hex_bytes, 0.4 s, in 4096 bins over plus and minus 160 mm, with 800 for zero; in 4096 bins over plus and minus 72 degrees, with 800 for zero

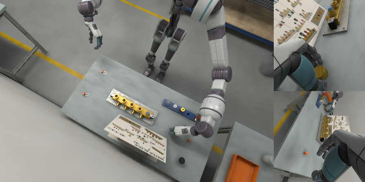R -318 1014 702, -35 86 -36, 72 0 -70, 48, tips 22 24 153, 30 92 155, 6 92 154. L 331 1191 50, 0 100 0, 99 0 15, 50, tips 22 -23 153, 34 -93 154, 9 -93 155. Camera 1219, 2 95 30, 100 -2 0

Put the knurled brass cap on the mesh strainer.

80080080080080080099380080080080080080080080080080780380880080F801B4D7FE79880080086C8007FF86C800
